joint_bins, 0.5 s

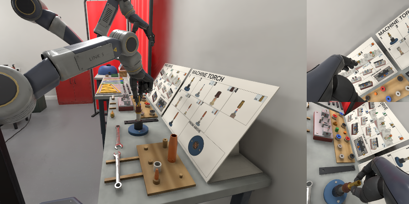R joints 27 37 -56 89 43 -73 -17, 511 -37 151, 0 0 -100, 62 78 0, 1, tips 15 35 124, 16 59 126, 7 44 70, -10 41 62, -21 41 56. L joints 4 57 -3 95 4 -115 1, 560 206 381, 0 0 -100, -100 0 0, 96, tips 15 12 123, 21 -106 124, 4 -106 125, -13 -107 122, -28 -104 102. Torso joints 754. Base. Camera 432 -605 328, 23 92 -32, 97 -23 4

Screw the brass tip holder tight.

128 128 128 128 128 128 128 8 118 124 129 136 131 129 128 128 128 128 128 128 128 128 128 128 128 128 128 128 128 128 255 128 128 128 128 128 128 128 128 128 128 128 128 128 128 128 128 128 128 128
